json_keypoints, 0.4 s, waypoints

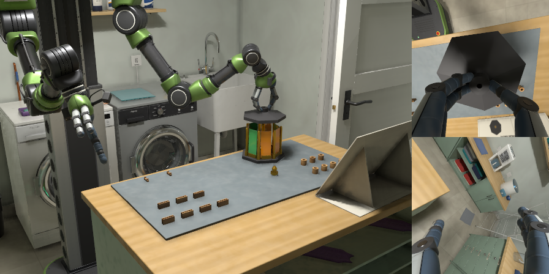R 845 -224 1214, 80 -4 -59, 53 -41 74, 126, tips 0 -75 146, 12 74 147, -12 74 147. L 445 648 1081, 0 -4 -100, 24 97 -3, 25, tips 0 21 145, 12 -20 146, -12 -21 147. Base. Camera 1840 -537 1573, -80 51 -32, 54 84 -2
{"right": {"points": [748.4, -218.8, 1284.9, 806.4, -193.2, 1159.5, 883.4, -253.8, 1267.9], "thumb": [0.0, -74.9, 145.6], "index": [11.5, 73.7, 146.7], "middle": [-11.5, 73.7, 146.7]}, "left": {"points": [445.4, 652.1, 1201.3, 450.8, 669.6, 1080.6, 440.0, 626.2, 1082.2], "thumb": [0.0, 21.4, 144.6], "index": [11.5, -19.6, 146.1], "middle": [-11.5, -21.3, 146.8]}, "base": [0.0, 0.0, 0.000]}

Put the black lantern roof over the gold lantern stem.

{"right": {"points": [748.4, -218.3, 1285.0, 806.4, -192.8, 1159.6, 883.4, -253.3, 1268.0], "index": [11.5, 73.6, 146.8], "middle": [-11.5, 73.6, 146.8]}, "left": {"points": [446.5, 651.6, 1191.0, 450.0, 662.3, 1070.6, 442.8, 633.2, 1071.5], "thumb": [0.0, -1.2, 134.8], "index": [11.5, -1.8, 139.2], "middle": [-11.5, -0.3, 138.8]}}
